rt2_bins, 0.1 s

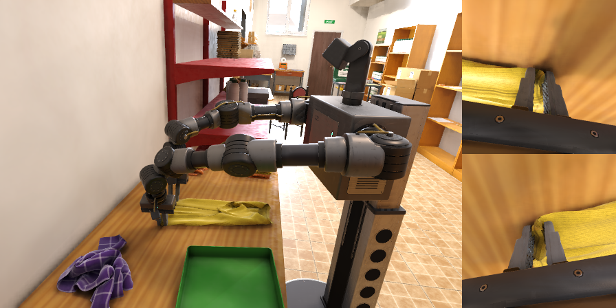R 665 -134 816, 3 14 -99, -99 14 -1, 16. L 687 33 815, -5 -27 -96, 99 -14 -2, 13. Base. Camera 526 892 1414, -8 -93 -36, -100 7 4

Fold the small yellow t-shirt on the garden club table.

0 128 128 128 128 128 128 211 128 128 128 128 128 128 221 128 128 128
